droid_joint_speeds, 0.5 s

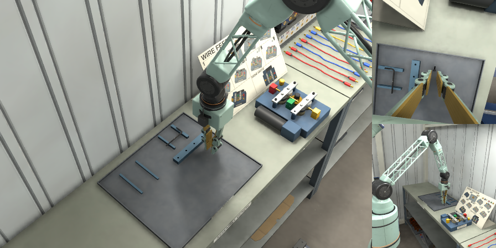R joints -13 48 108 0 24 102, 753 172 832, 0 0 -100, -100 -3 0, 19. Torso joints 147. Base. Camera 122 929 2099, 46 -46 -76, -73 -69 -3

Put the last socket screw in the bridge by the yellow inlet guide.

[0.00, 0.05, 0.00, 0.00, -0.05, -0.02, 0.89, 0.000, 0.000, 0.000, 0.000]
